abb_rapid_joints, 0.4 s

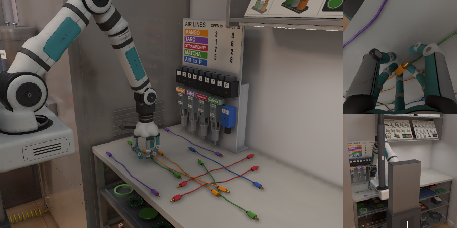R joints -9 38 118 0 25 13, 505 68 29, -1 0 -100, 100 -7 -1, 29, tips 0 -26 147, 43 -14 147, 14 20 147, -9 13 147, -12 -4 146. Torso joints 764. Base. Camera -84 -932 594, 55 77 -32, 81 -58 0
MoveAbsJ [-8.6,38.2,117.6,0.0,24.6,12.8], vmax, fine, tool0;
g_MoveTo 28.6;
Set_thumb [0.0,-26.4,146.6];
Set_index [42.9,-13.9,146.8];
Set_middle [14.5,19.9,146.8];
Set_ring [-9.4,12.8,146.8];
Set_little [-11.8,-4.1,146.4];
Set_torso [763.7];
Set_base [0.0,0.0,0.0];

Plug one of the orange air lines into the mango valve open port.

MoveAbsJ [-4.8,38.6,116.9,15.2,26.7,-4.8], vmax, fine, tool0;
g_MoveTo 28.5;
Set_thumb [0.0,-26.0,146.7];
Set_index [43.7,-14.2,147.2];
Set_middle [14.3,19.5,147.2];
Set_ring [-9.2,13.0,147.1];
Set_little [-11.0,-3.8,146.7];
Set_base [-0.1,-0.2,0.0];
